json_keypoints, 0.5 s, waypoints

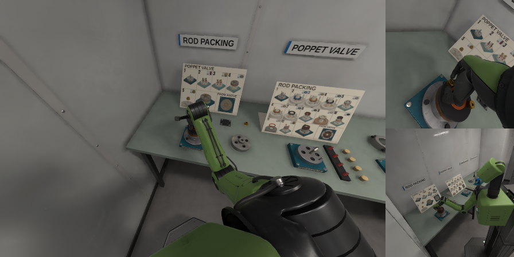R 567 -233 105, 3 2 -100, 95 -31 2, 14, tips 18 26 107, 17 68 107, 6 44 74, -10 40 66. Base. Head -26 49. Camera 120 -34 629, 59 -29 -75, -44 -90 0
{"arm": {"points": [563.9, -235.4, 224.5, 550.8, -228.0, 104.2, 583.6, -238.7, 104.9], "thumb": [17.5, 26.3, 106.9], "index": [17.2, 67.7, 107.5], "middle": [6.2, 43.8, 73.8], "ring": [-10.4, 40.3, 65.6]}, "base": [0.0, 0.0, 0.000], "head": [-0.451, 0.849]}

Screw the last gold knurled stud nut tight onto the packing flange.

{"arm": {"points": [564.1, -222.2, 224.6, 551.8, -233.0, 104.5, 585.6, -237.6, 106.3], "thumb": [18.2, 26.1, 106.9], "index": [16.8, 67.7, 107.2], "middle": [6.2, 43.8, 74.0], "ring": [-10.4, 40.9, 64.9]}}
